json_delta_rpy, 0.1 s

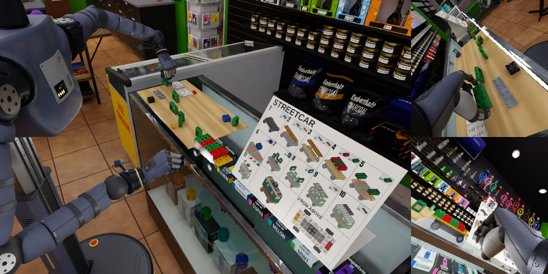R 456 -49 73, 78 37 -50, 45 21 87, 0, tips 21 44 80, 17 48 125, 6 43 74, -10 40 66, -22 39 60. L 344 612 71, 0 0 -100, -52 85 0, 39, tips 15 -10 124, 15 -83 125, 7 -45 63, -10 -43 56, -22 -42 51. Base. Camera 511 -748 674, 2 82 -58, 100 -3 0

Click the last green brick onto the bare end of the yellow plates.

{"left": {"position": {"x": 0.8, "y": -0.1, "z": 1.2}, "grip": 0.25, "thumb": {"thumb_x": -0.3, "thumb_y": 1.6, "thumb_z": 0.0}, "index": {"index_x": 0.1, "index_y": -1.6, "index_z": 0.1}}}
